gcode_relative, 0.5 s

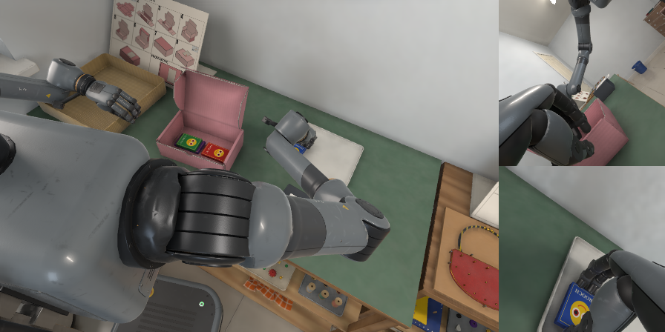R 592 -355 20, -1 1 -100, 88 -48 -1, 54, tips 16 9 124, 26 78 124, 6 81 124, -16 84 121. L 502 171 111, 3 -61 -79, 28 77 -57, 10, tips 17 -34 124, 25 -60 124, 6 -60 124, -14 -60 121. Base. Camera -66 -271 773, 58 6 -81, 19 -98 7

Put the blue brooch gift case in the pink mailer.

T1 G91 G1 X-0.1 Y0.0 Z1.1 A0.0 B0.0 C0.0 S38.9
T1 M100 (thumb) -1.0 2.2 -1.1
T1 M100 (index) -0.1 -5.2 -1.2
T1 M100 (middle) 0.0 -4.7 -0.4
T1 M100 (ring) 0.5 -3.7 -0.9
T2 G91 G1 X0.0 Y0.0 Z0.0 A0.0 B0.0 C0.0 S10.3
